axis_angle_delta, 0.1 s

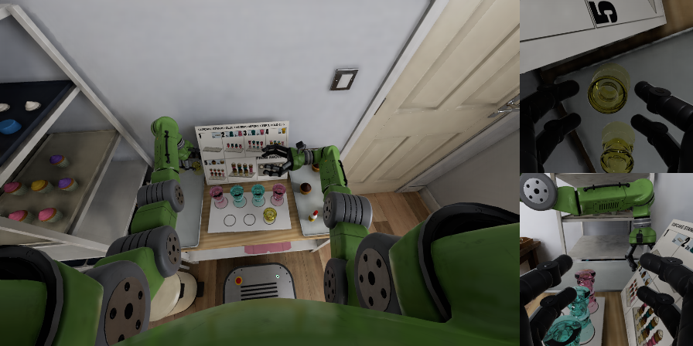R 518 -71 241, 0 100 0, 100 0 0, 62, tips 19 -39 146, 18 39 146, -18 39 146, -18 -39 147. L 658 278 85, 9 -11 -99, -92 37 -12, 51, tips 19 34 146, 18 -34 147, -18 -34 146, -18 34 146. Base. Camera 105 -7 792, 54 -5 -84, -9 -100 0

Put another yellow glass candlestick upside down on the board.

right position: 0.0 0.0 0.0; gripper: 6.2; thumb: 0.0 0.0 0.0; index: 0.0 0.0 0.0; middle: 0.0 0.0 0.0; ring: 0.0 0.0 0.0
left position: 0.0 -0.1 -0.6; gripper: 5.2; thumb: 0.0 0.0 0.0; index: 0.0 0.0 0.0; middle: 0.0 0.0 0.0; ring: 0.0 0.0 0.0
base: 0.0 0.0 0.0
